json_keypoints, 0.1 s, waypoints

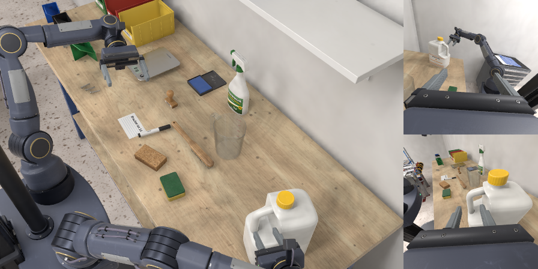R 482 -508 235, 33 85 -40, 93 -36 0, 43. L 402 91 389, -20 -95 -23, -97 16 19, 110. Camera 71 -843 1218, 36 56 -75, 83 -55 -1
{"right": {"points": [442.2, -610.5, 283.4, 452.4, -496.9, 235.0, 510.8, -519.4, 234.9]}, "left": {"points": [426.5, 205.0, 416.9, 339.0, 101.4, 401.5, 464.9, 80.2, 377.1]}}

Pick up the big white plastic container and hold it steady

{"right": {"points": [442.7, -606.3, 235.4, 455.7, -486.1, 207.7, 514.1, -508.7, 207.9]}, "left": {"points": [427.1, 205.1, 416.7, 339.6, 101.5, 401.2, 465.6, 80.3, 377.0]}}
